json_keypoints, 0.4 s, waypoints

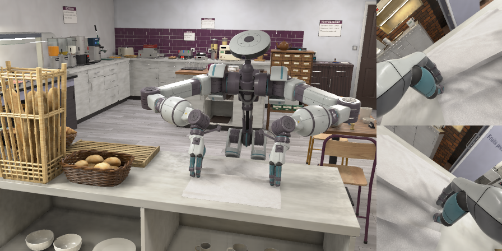R 835 -145 935, 0 1 -100, 100 0 0, 28, tips 22 33 153, 30 81 154, 6 82 154. L 839 204 934, 0 0 -100, -100 0 0, 14, tips 22 -43 152, 30 -77 153, 6 -77 154. Camera 2397 190 1599, -94 -23 -27, -24 97 1
{"right": {"points": [835.2, -145.8, 1055.4, 811.4, -144.7, 935.4, 859.1, -144.7, 935.4], "thumb": [21.6, 33.4, 153.2], "index": [29.7, 81.3, 154.2], "middle": [5.9, 81.7, 154.0]}, "left": {"points": [838.3, 203.6, 1054.3, 821.9, 204.1, 934.2, 855.6, 204.0, 934.4], "thumb": [21.9, -42.9, 151.7], "index": [29.6, -76.7, 153.4], "middle": [5.9, -77.3, 153.8]}}

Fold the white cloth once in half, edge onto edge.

{"right": {"points": [836.3, -145.7, 1051.2, 826.2, -144.9, 931.2, 846.8, -144.9, 931.2], "thumb": [22.6, 53.7, 148.5], "index": [29.7, 69.1, 151.0], "middle": [5.9, 75.5, 152.3]}, "left": {"points": [838.8, 203.4, 1050.7, 818.3, 204.0, 930.7, 859.3, 203.9, 930.7], "thumb": [21.0, -37.4, 152.9], "index": [29.6, -78.1, 154.7], "middle": [5.9, -78.5, 154.0]}}
